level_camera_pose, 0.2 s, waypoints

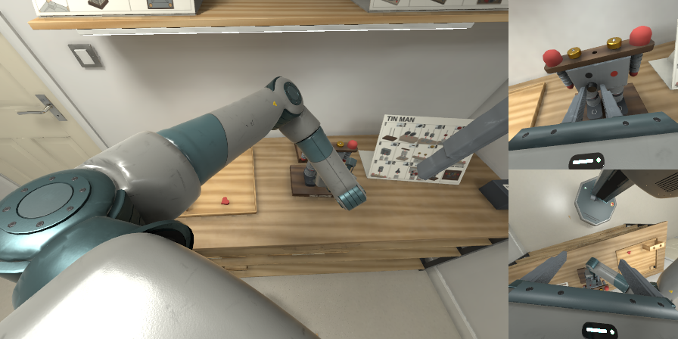R 296 220 144, -18 98 9, -92 -20 35, 128. L 276 634 532, -1 50 87, 100 9 -4, 35. Base. Head 36 51. Camera 1580, 0 78 63, 100 0 0
R574555286482598509408480535128 L569658383499550587600509496035 B500500500 E500500

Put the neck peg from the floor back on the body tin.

R579561283483598507408481534094 L569655377
